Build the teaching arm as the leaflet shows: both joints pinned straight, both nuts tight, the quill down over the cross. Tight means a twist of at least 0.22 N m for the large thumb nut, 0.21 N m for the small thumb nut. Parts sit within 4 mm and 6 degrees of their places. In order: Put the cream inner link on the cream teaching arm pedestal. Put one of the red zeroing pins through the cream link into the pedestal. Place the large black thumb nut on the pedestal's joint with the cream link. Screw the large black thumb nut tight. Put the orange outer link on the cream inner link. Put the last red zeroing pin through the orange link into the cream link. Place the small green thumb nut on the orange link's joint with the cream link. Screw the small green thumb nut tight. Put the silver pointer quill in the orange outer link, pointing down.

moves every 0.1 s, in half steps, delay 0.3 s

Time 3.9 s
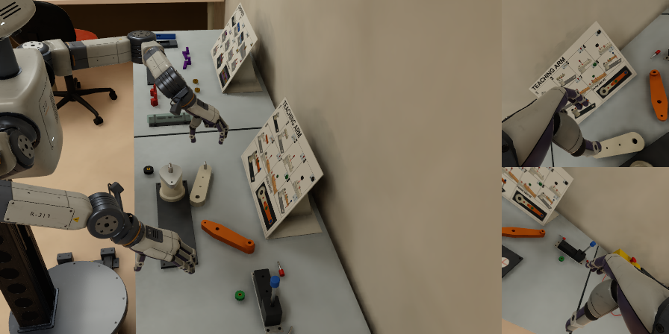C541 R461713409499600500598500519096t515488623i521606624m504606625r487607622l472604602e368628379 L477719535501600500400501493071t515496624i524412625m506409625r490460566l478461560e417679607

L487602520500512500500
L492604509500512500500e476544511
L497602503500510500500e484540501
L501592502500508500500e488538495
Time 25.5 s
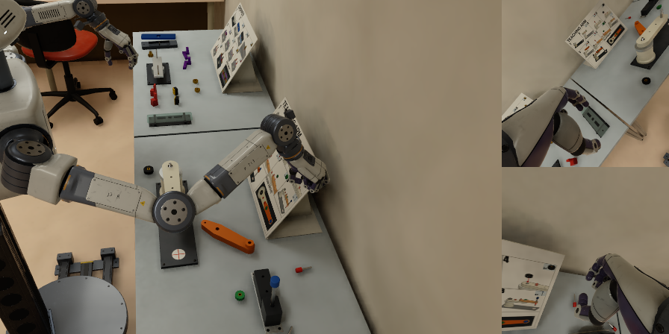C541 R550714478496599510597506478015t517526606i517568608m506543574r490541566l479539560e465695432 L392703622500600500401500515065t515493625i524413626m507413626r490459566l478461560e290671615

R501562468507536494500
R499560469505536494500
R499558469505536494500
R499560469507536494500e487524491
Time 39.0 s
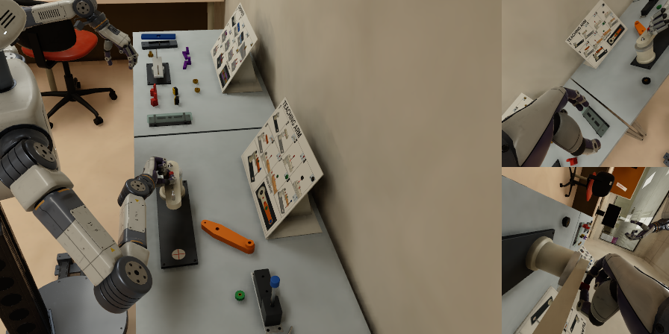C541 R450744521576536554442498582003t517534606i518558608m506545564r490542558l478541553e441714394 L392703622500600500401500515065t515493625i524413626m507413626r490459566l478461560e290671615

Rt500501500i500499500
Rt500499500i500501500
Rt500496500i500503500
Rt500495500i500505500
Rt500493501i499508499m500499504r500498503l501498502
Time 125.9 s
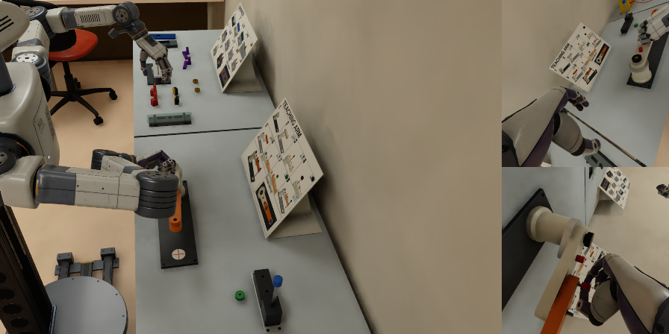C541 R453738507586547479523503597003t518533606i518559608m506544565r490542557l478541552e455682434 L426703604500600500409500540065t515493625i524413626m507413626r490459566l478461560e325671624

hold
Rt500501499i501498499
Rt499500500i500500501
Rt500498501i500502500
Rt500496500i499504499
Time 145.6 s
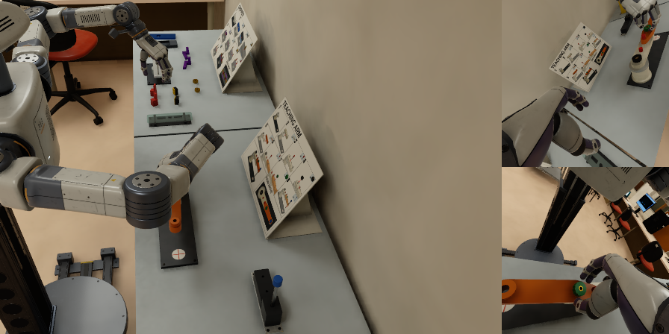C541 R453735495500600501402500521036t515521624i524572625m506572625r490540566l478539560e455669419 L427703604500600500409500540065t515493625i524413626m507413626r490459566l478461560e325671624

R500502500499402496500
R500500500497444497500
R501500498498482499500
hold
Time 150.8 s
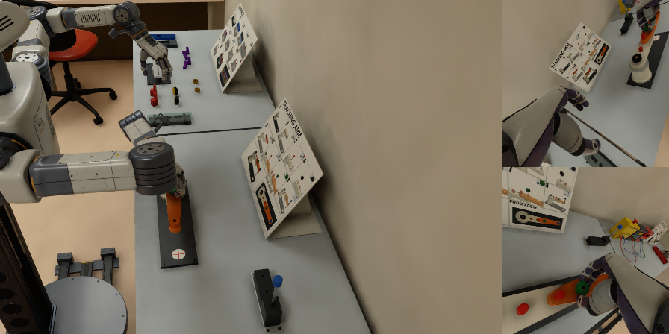C541 R454737495500600501584501446020t514530624i524565625m506563625r490542556l478542551e455663434 L426703604500600500409500540065t515493625i524413626m507413626r490459566l478461560e325671624

R502492501t500498500i500502500m500502500
R500488500500492500500t500497500i500504500m500504500
R500492500500454500500t500494500i500507500m500507500r500499501l500499501e497474468
R502498501500412500500t501494500i500504500m500506500r500497503e494468435
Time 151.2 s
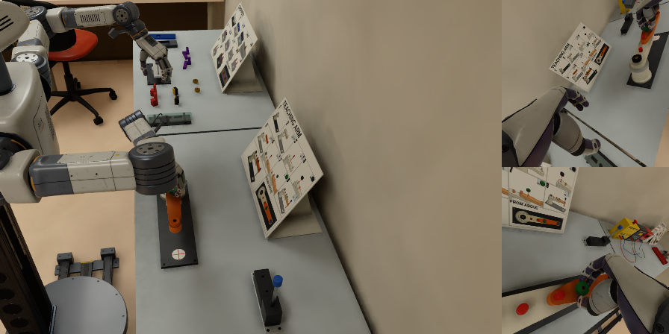C541 R454736495500600500584500446022t513528624i524566625m506564625r490542556l478542551e455663434 L426703604500600500409500540065t515493625i524413626m507413626r490459566l478461560e325671624

R502498499500394500500t501496500r500499506l501498505
R501498498500388500500m501502500r500499505l501499504e482480395
R499500498501386502500e473480391
R500500500501388502500r500500502l500500502
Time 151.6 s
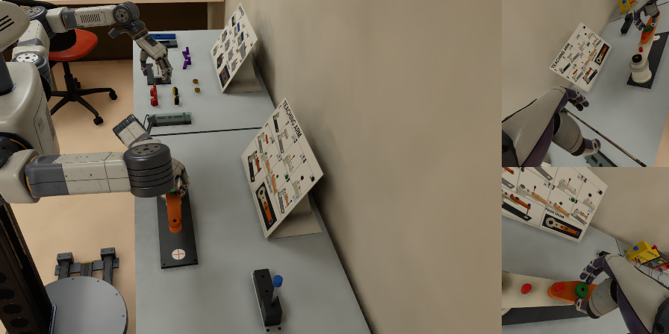C541 R454735496500600500599500486035t514522624i524572625m506571625r490540558l478541552e454659428 L426703604500600500409500540065t515493625i524413626m507413626r490459566l478461560e325671624

R500500500502396499500r500500502e468480418
R500500500502402499500r500500502l500500502
R500500500502422501500r500500502l500500502
R502498501502446501500e486454502
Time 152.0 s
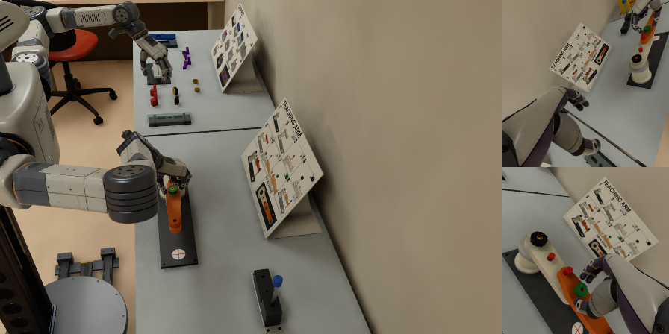C541 R453735496499600498577502564036t514521624i524572625m507572625r490540563l478540556e450655406 L426703604500600500409500540065t515493625i524413626m507413626r490459566l478461560e325671624

R502498501502462501500r500500501l500500501e490444522
R500500500501468502500l501500501
R500500500500470500500
R502500499500468500500
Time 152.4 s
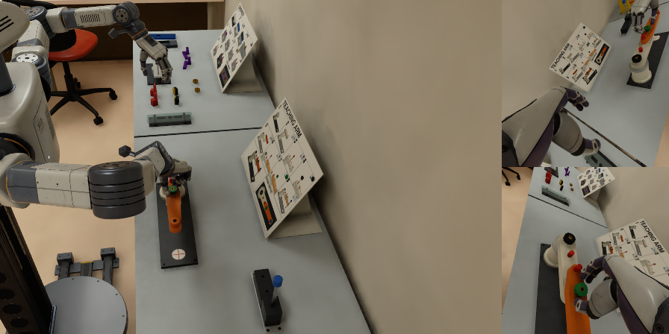C541 R453735496500600499535501594036t514521624i524572625m507572625r490540565l478540559e445647400 L426703604500600500409500540065t515493625i524413626m507413626r490459566l478461560e325671624

R502500501500468500500
R502500501500460500500
R499502498500450500500t501500500
R499500498500444500500
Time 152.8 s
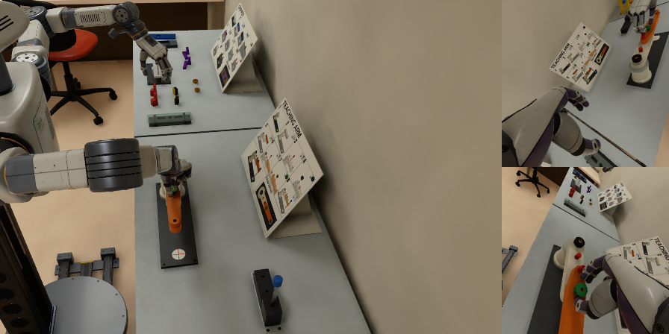C541 R453735496499600499515501599036t514521624i524572625m507572625r490540566l479540559e444638406 L426703604500600500409500540065t515493625i524413626m507413626r490459566l478461560e325671624

R500500500502440499500
R499500502500424500500e518562520
R499500502500404500500
R499500502500390500500e529540573
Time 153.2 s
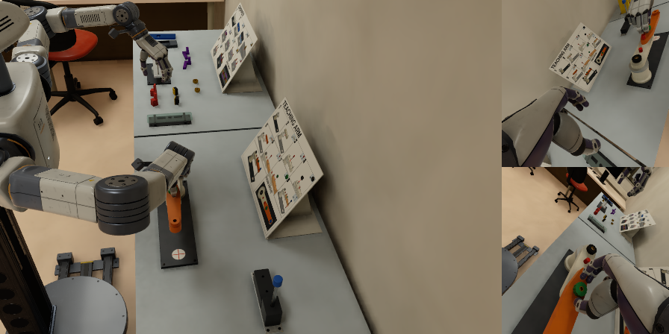C541 R453735496500600499481501598036t515521624i524572625m507572625r490540566l479540559e447655399 L427703604500600500409500540065t515493625i524413626m507413626r490459566l478461560e325671624

R501502502500388500500
R499500502500386500500e525516599
R498500501498386501500e518502605
R500500500498388499500
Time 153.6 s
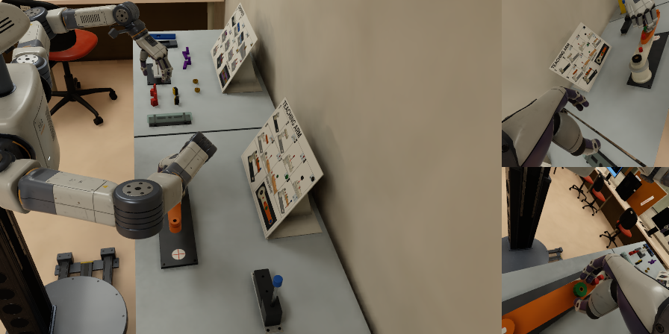C541 R453735495501600500424501565036t515521624i524572625m507572625r490540566l479540559e452667407 L426703604500600500409500540065t515493625i524413626m507413626r490459566l478461560e325671624

R500502500498388499500e504494593
R500502500499388496500
R502500499499392496500e497482568
R502500499497424497500
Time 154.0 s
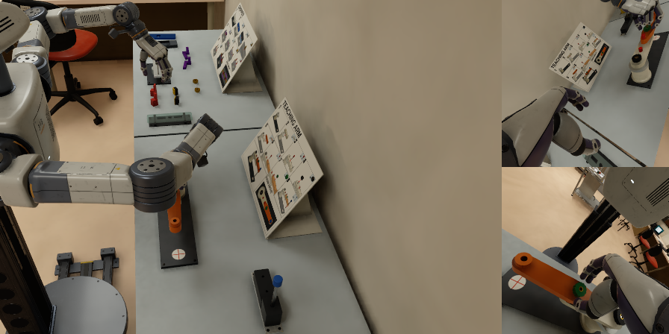C541 R453735495499600501403500476036t515521624i524572625m507572625r490540566l479540559e455669428 L426703604500600500409500540065t515493625i524413626m507413626r490459566l478461560e325671624

R502500499497468497500
hold
R502500499
Rt500504500i500497500m500497500
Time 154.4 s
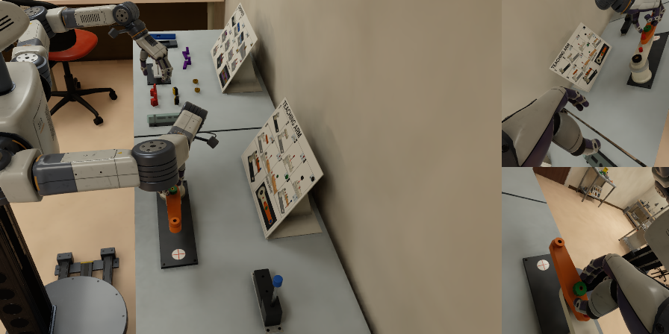C541 R453735495500600501436500423036t515521624i524572625m507572625r490540566l479540559e455667441 L426703604500600500409500540065t515493625i524413626m507413626r490459566l478461560e325671624

R500504500500500500500t500505500i500496500m500495500
R499510498t500505500i500496500
R499510498t500504500i500496500m500495500
Rt500504500i500496500m500495500
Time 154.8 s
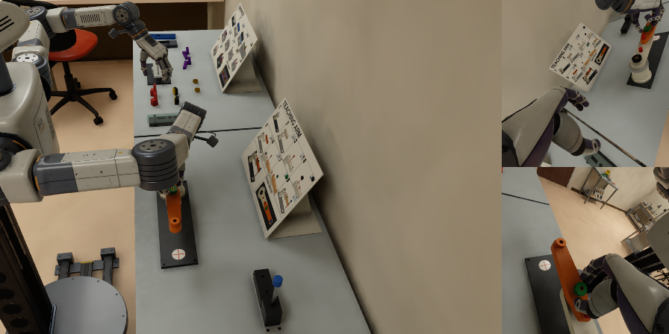C541 R453735495501600500437501423032t515523624i524570625m507571625r490540566l479540559e455666441 L426703604500600500409500540065t515493625i524413626m507413626r490459566l478461560e325671624

Rt500499500i500496500m500495500
Ri500501500m500498500
Rt500507498i500498499m500498499
R502502499500502500500t501514497i499495499m499495498r500500498l500500498
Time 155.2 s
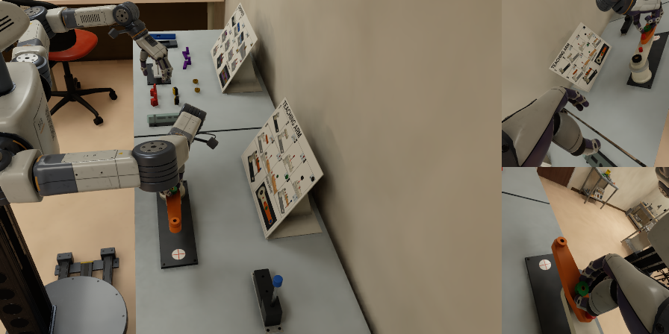C541 R453736495500600500437501423024t515527625i524566625m507565625r490540566l479540559e455667441 L426703604500600500409500540065t515493625i524413626m507413626r490459566l478461560e325671624

R500502500500538500500t501518495i499492498m499493497r500500497
R500500500500582500500m500492497l500500497e503510462
R500502500500606500500i499492498m500492497r500500497 Le500500500
R500500500500610500500t503516496r500500497l501500498
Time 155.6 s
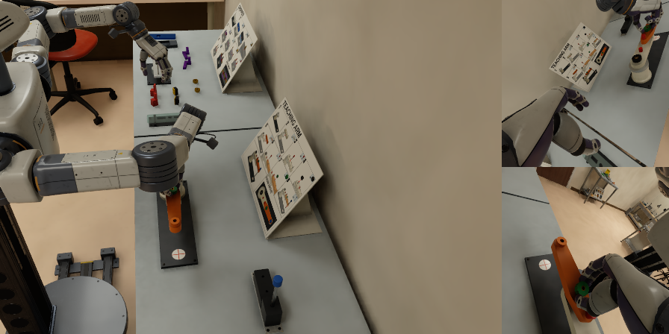C541 R453736495501600500434501425021t515528624i524565625m506564625r491540565l479540558e455667441 L426703604500600500409500540065t515493625i524413626m507413626r490459566l478461560e325671624

R500500500502612499500r500500497l501501498
R500502500502612499500e490506401
R502502499502612501500t504517495r500500497l500500498e482492401 Le500500500
R502502499502612501500
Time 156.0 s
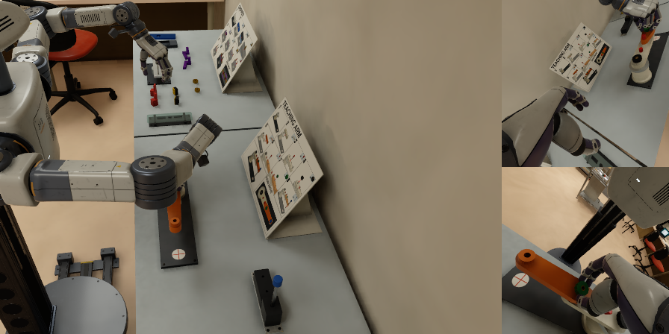C541 R453737495501600499400501493020t514529624i524564625m506563625r491540561l479540555e456669430 L426703604500600500409500540065t515493625i524413626m507413626r490459566l478461560e325671624

R501502498500614500500r499501498l500500498e471478408
R499502498500610500500e471454427
R500500500502594499500
R500500500502572499500i498491497r500501499l500501499
